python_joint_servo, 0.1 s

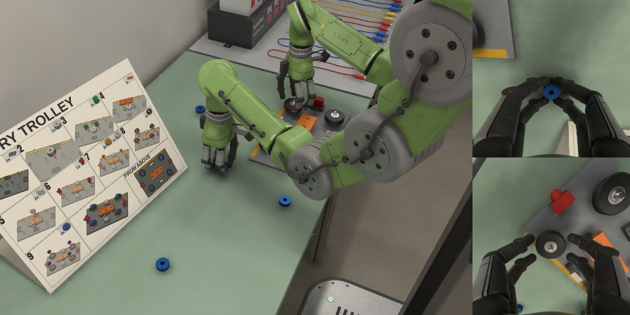R joints 16 -27 51 79 133 129 -22, 401 -289 47, 0 0 -100, -76 65 0, 51, tips 19 -33 146, 18 34 146, -18 34 146, -18 -34 146. L joints -26 14 11 75 137 123 74, 486 -1 15, 0 0 -100, -2 100 0, 6, tips 19 11 146, 18 -11 147, -18 -11 147, -18 11 147. Torso joints 816. Base. Camera 117 683 785, 31 -65 -69, -90 -43 0
right.servo_j([0.275, -0.471, 0.896, 1.377, 2.326, 2.258, -0.384])
right.gripper.move(0.051)
right.move_thumb(0.019, -0.033, 0.146)
right.move_index(0.018, 0.034, 0.146)
right.move_middle(-0.018, 0.034, 0.146)
right.move_ring(-0.018, -0.034, 0.146)
left.servo_j([-0.456, 0.242, 0.189, 1.308, 2.392, 2.154, 1.298])
left.gripper.move(0.006)
left.move_thumb(0.019, 0.011, 0.146)
left.move_index(0.018, -0.011, 0.147)
left.move_middle(-0.018, -0.011, 0.147)
left.move_ring(-0.018, 0.011, 0.147)
torso.move(0.816)
base.move(0.000, 0.000, 0.000)

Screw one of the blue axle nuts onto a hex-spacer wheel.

right.servo_j([0.278, -0.504, 0.986, 1.381, 2.254, 2.366, -0.455])
right.gripper.move(0.052)
right.move_thumb(0.019, -0.034, 0.146)
right.move_index(0.018, 0.035, 0.146)
right.move_ring(-0.018, -0.035, 0.147)
left.servo_j([-0.456, 0.242, 0.187, 1.307, 2.393, 2.151, 1.299])
left.gripper.move(0.000)
left.move_thumb(0.019, 0.004, 0.143)
left.move_index(0.018, 0.000, 0.142)
left.move_middle(-0.018, 0.000, 0.142)
left.move_ring(-0.018, 0.000, 0.142)
